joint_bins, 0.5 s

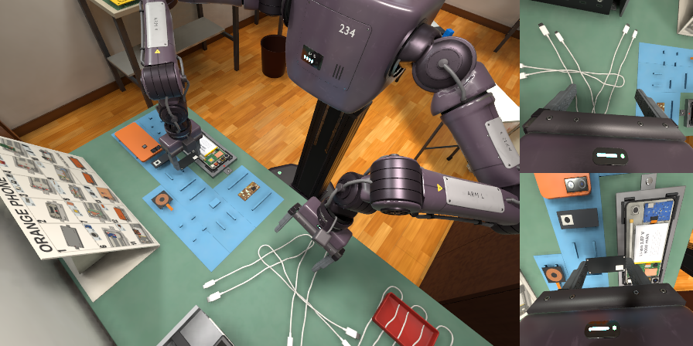R joints 91 47 -108 105 -73 -4 56, 451 -207 51, 1 0 -100, -100 -2 -1, 71. L joints 34 62 -33 126 -84 -28 135, 451 223 126, 39 -15 -91, -3 -99 15, 110. Torso joints 741. Base. Camera 676 269 719, -43 -35 -83, -69 72 6

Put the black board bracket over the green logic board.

135 130 112 181 135 113 176 144 130 128 127 127 127 129 129 255 127 128 128 128
